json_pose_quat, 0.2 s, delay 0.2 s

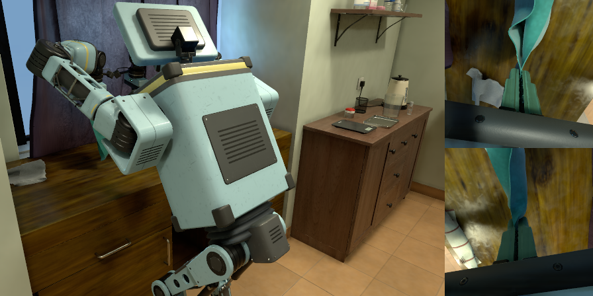R 581 -93 1026, 17 -1 -99, 99 1 17, 2. L 582 99 1026, 17 0 -98, -98 0 -17, 3. Base. Camera -731 745 1399, 63 -69 -36, -73 -69 4
{"right": {"position": [0.581, -0.093, 1.026], "rotation": [0.063, 0.703, 0.706, 0.059], "gripper": 0.002}, "left": {"position": [0.582, 0.099, 1.026], "rotation": [0.061, -0.706, 0.703, -0.062], "gripper": 0.003}, "base": [0.000, 0.000, 0.000]}

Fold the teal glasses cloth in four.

{"right": {"rotation": [0.063, 0.702, 0.707, 0.059], "gripper": 0.000}, "left": {"position": [0.582, 0.104, 1.026], "gripper": 0.005}}
